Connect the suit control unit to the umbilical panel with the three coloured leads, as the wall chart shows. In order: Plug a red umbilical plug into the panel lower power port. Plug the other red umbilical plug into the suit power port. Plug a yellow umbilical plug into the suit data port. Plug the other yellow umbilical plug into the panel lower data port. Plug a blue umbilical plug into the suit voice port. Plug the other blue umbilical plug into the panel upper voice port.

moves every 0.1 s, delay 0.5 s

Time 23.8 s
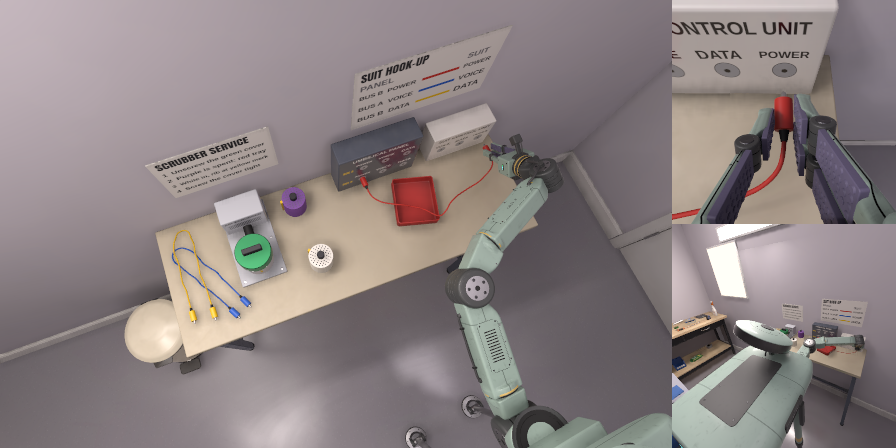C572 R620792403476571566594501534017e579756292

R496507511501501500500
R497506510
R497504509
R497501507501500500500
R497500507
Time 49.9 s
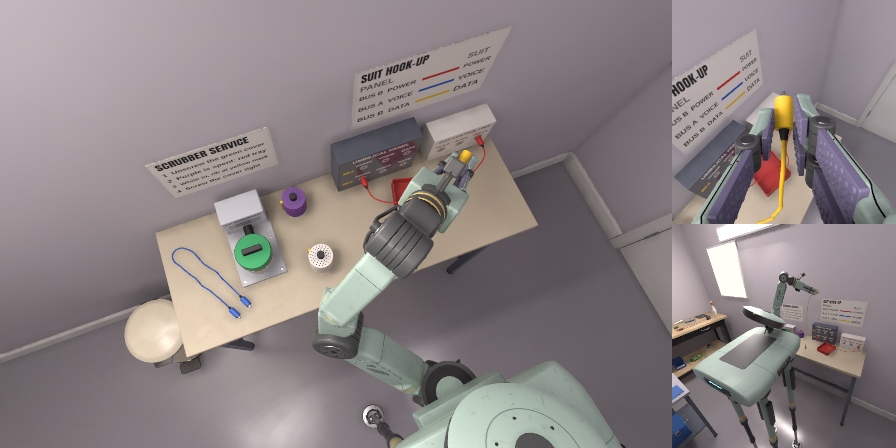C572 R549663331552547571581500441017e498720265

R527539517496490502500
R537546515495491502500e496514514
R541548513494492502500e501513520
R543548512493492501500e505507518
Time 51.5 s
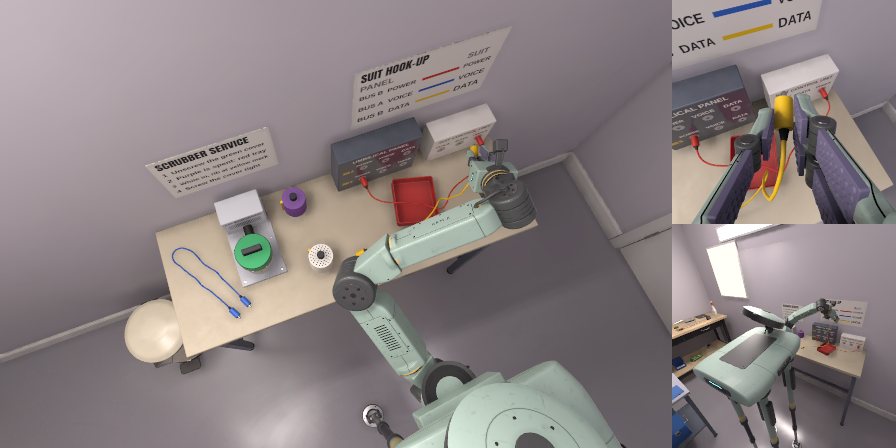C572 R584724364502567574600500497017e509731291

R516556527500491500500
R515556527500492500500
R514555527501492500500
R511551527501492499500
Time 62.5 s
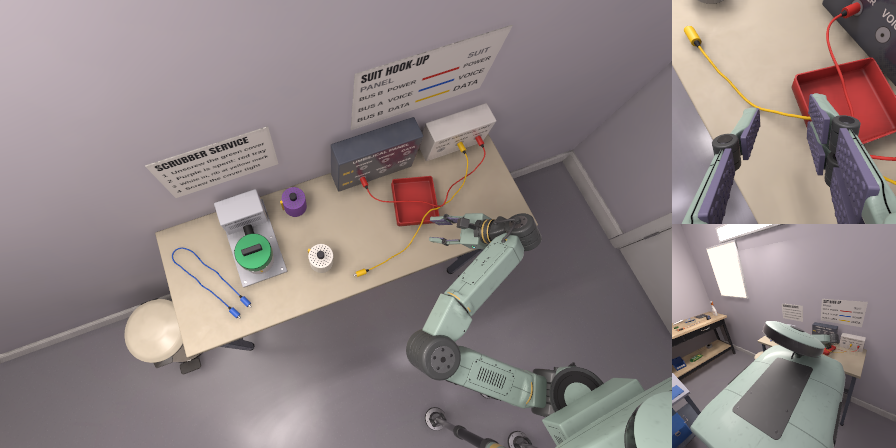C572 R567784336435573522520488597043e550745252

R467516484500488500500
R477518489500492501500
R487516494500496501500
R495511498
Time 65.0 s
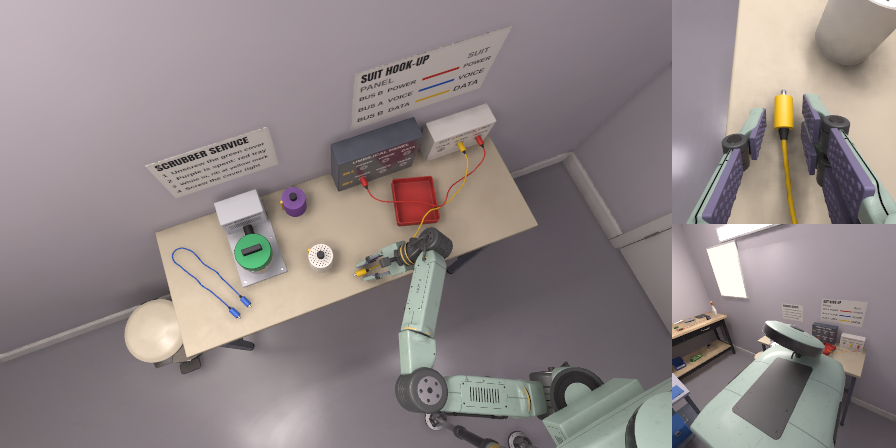C572 R521808314433573488468486594032e545754234

hold
hold
hold
hold
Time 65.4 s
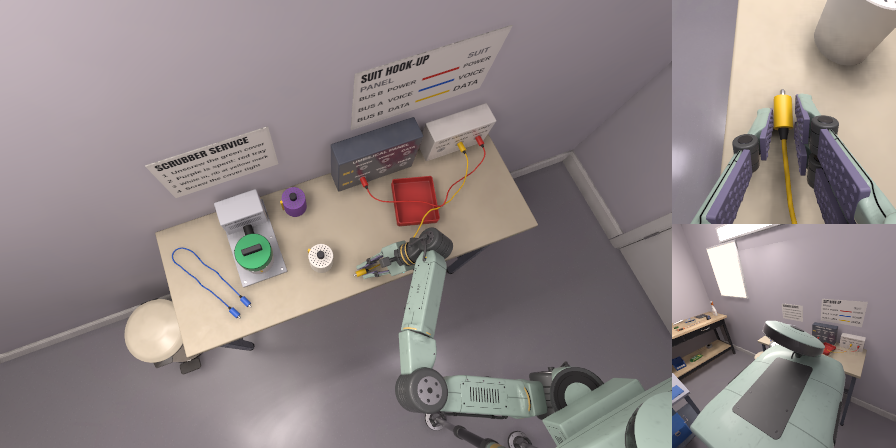C572 R521808315433573488468486594018e545754234

hold
R500496500500501500500
R500491500500503500500
R503485505500506499500
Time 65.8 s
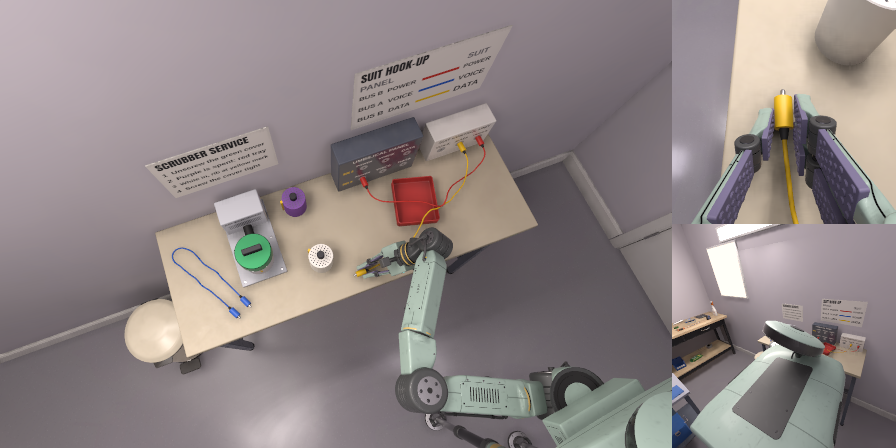C572 R521808315433573488468486594017e545754234

R507481511499510499500
R514480520497516499500
R521481529496521499500
R528483538495525499500
R531487543494526500500
R531490545495527500500
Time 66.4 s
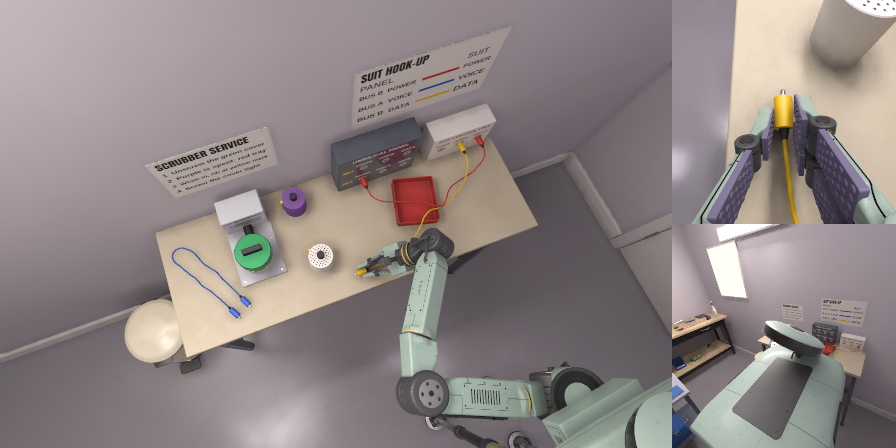C572 R522805315433573491472486595017e545752232

R531490546496529500500
R528490544497529501500
R525490543499529501500
R523491542500529500500
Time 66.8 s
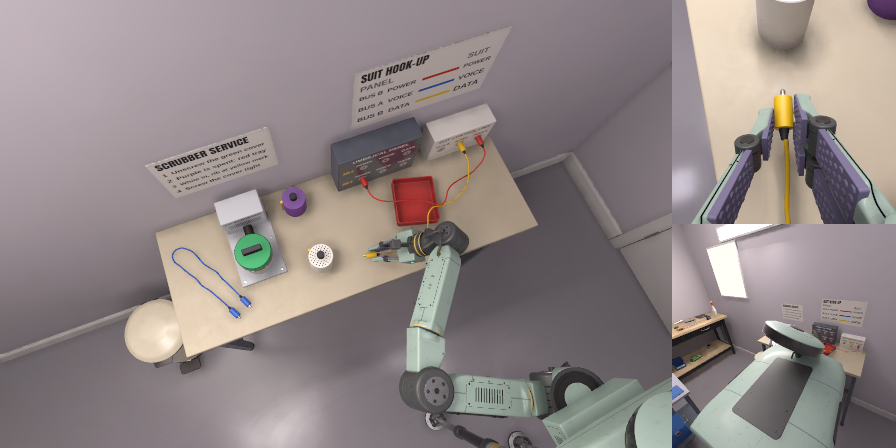C572 R530797327433574506501492600017e547747236

R522491541501529500500
R522492540501529500500
R520493539501528500500
R516497537501525500500
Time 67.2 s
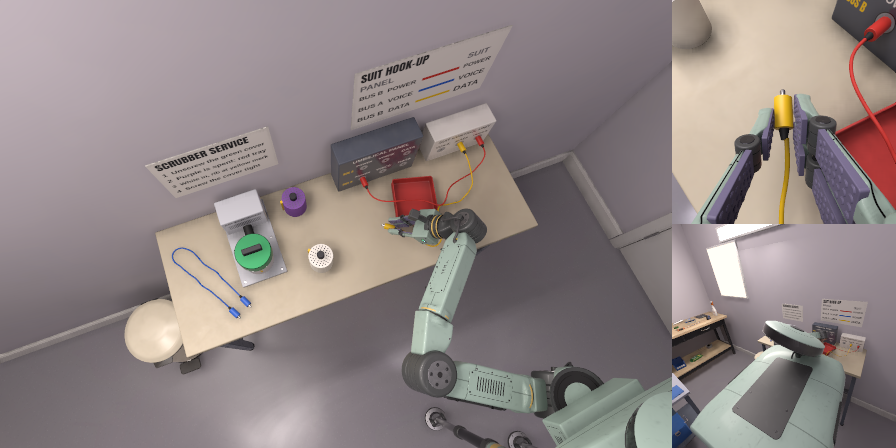C572 R544792345439575527540500592017e548746245

R511502534501522500500
R505508530501517500500
R500511524501511500500
R497511516501507500500
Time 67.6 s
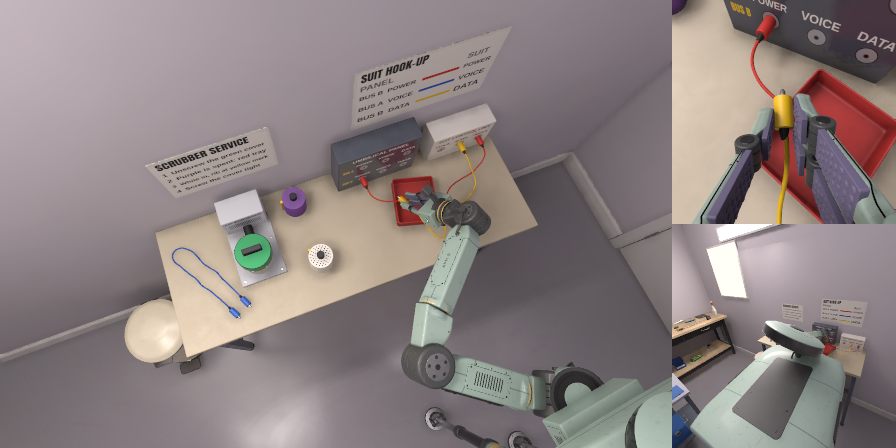C572 R554789363455575549574501567017e548748249

R497508509
hold
R499501501
hold
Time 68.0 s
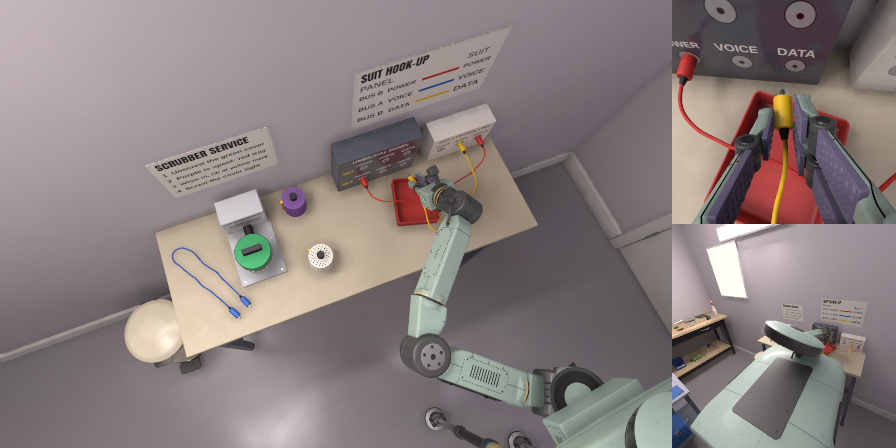C572 R559789377473575561592501540017e548754255

hold
hold
hold
R499505503500502500500
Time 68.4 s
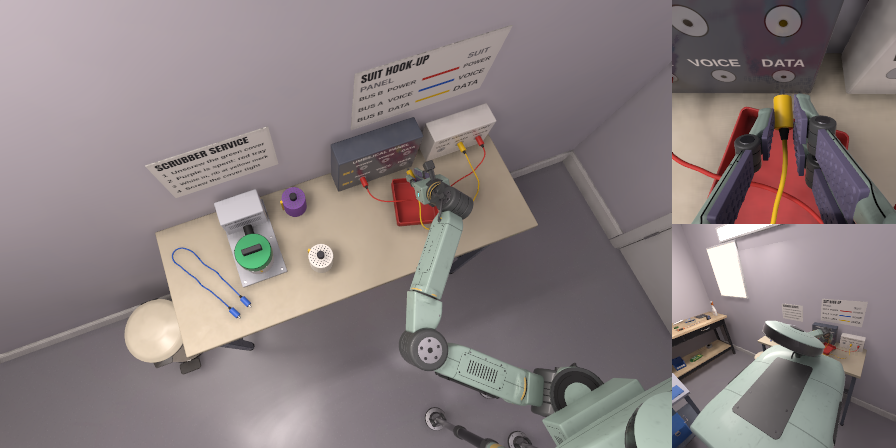C572 R559792382477574563594500534017e548757257

R498510507501504500500
R497513508501504500500
R497512508501503500500
R497506507501502500500
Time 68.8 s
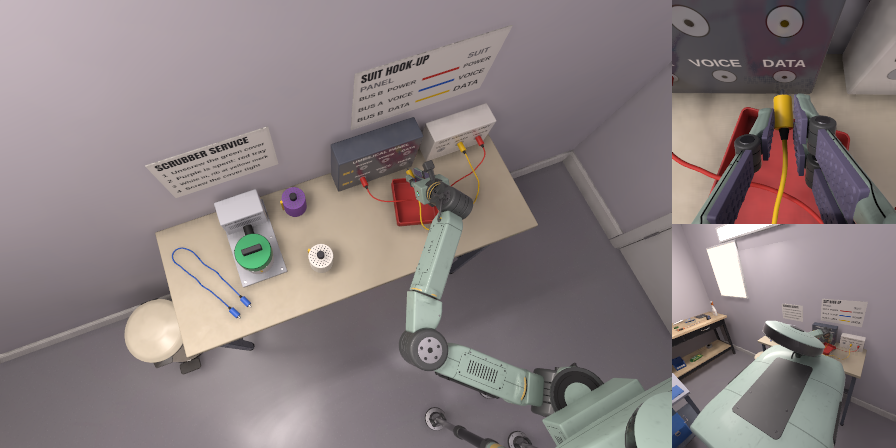C572 R558792382477574563594500534017e548757257

R497502506
R497500506
R498500507
R497500508
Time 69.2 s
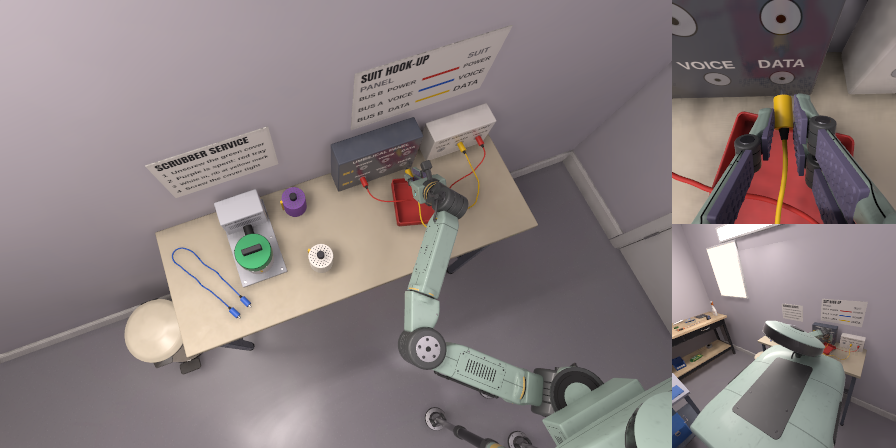C572 R558796385479574564595500530017e548760258

R497500508
R497500508
R496500510
R497500509
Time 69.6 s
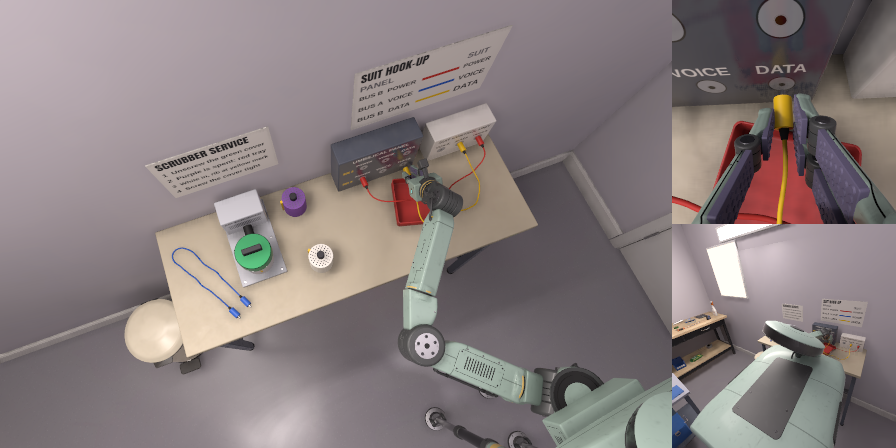C572 R556798387481573565596500529017e548762260

hold
R499499502
R500499500
R501499499
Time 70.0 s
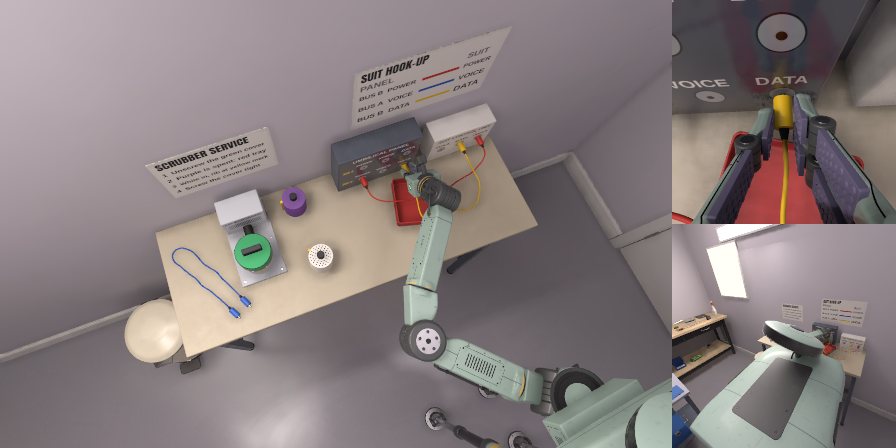C572 R556798390481574565596500529016e549762262

R501499498
hold
R501499498
hold
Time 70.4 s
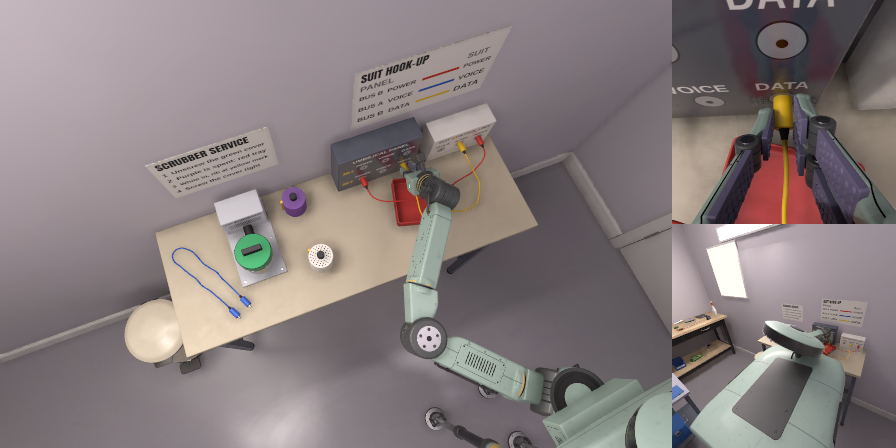C572 R555798391481574564596500529016e550762263

hold
R501499498500500500517
hold
hold
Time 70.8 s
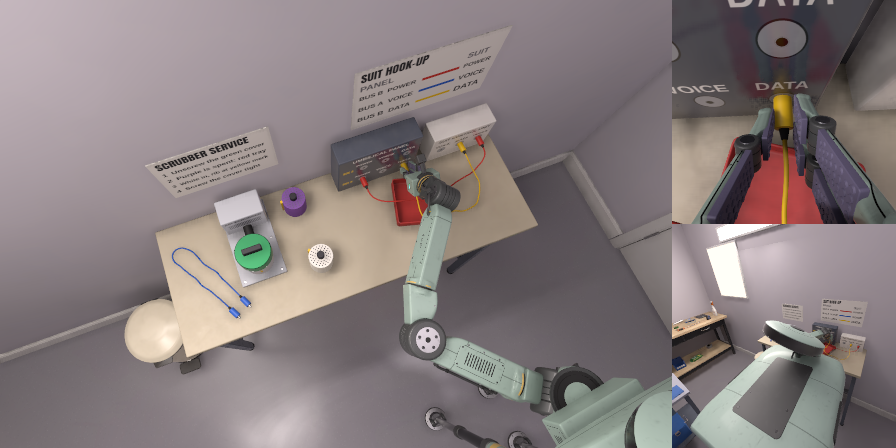C572 R555798391480573566596500529016e549762262

hold
R500500500
hold
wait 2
R501496498500502500500
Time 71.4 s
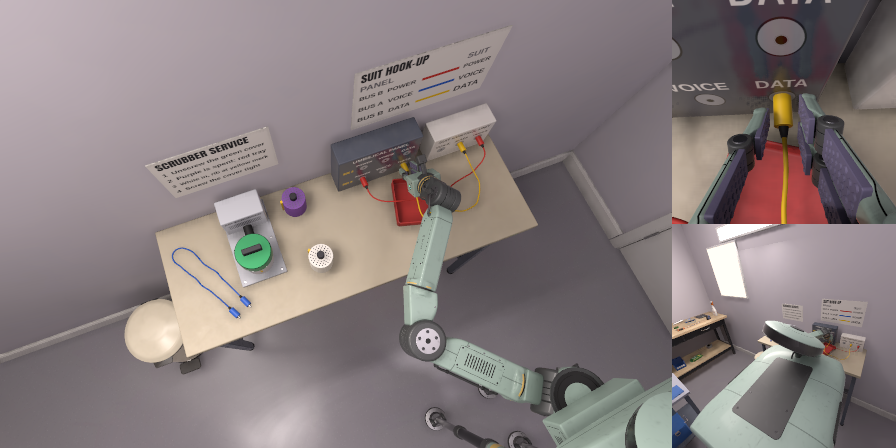C572 R556797390480573566596500529029e549762262

R502491494500505500500
R504484489500510500500
R505479486500514500503
R506475481500520499500
R508474478501525498505
R509473475501529497500
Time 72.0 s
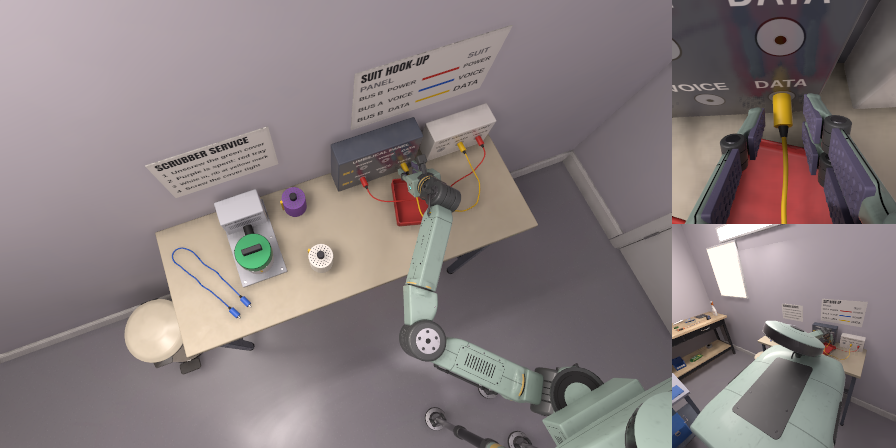C572 R556797390481573566596500528034e549762262

R509475475501531497500
R509476475501532497500
R509477474501532496504
R509478476501529496500
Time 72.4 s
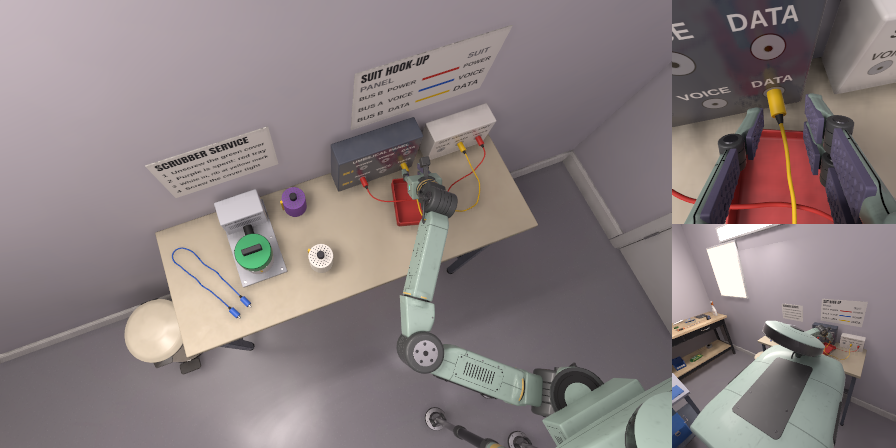C572 R558789384494573568600500508037e547762255

R507483480500525497500
R505487486499519498500
R504492491499512499500
hold
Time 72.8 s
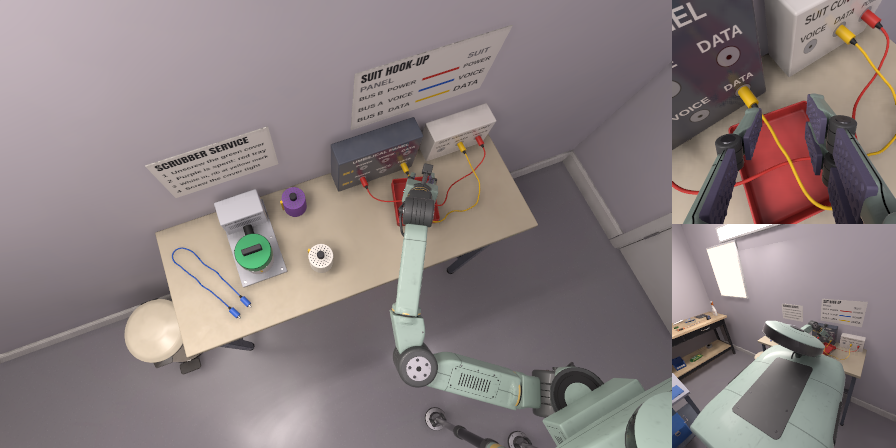C572 R561778373526571565594497466039e544767249

R501499499500502500500
hold
hold
hold
